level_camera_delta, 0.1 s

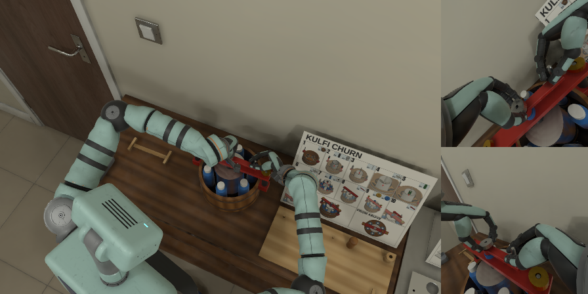R 64 1123 592, -84 53 13, 16 0 99, 2, tips 12 32 104, 18 46 105, 3 46 105. L -9 1120 623, -1 100 0, -40 0 -92, 22, tips 13 -22 104, 19 -57 105, 3 -57 105. Base. Camera 1352, -3 86 50, 100 4 0

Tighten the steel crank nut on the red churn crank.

R500501500500500500501t500500500i500500500m500501500 L499500500499556499485t501481494i499514496m500508497 B500500500
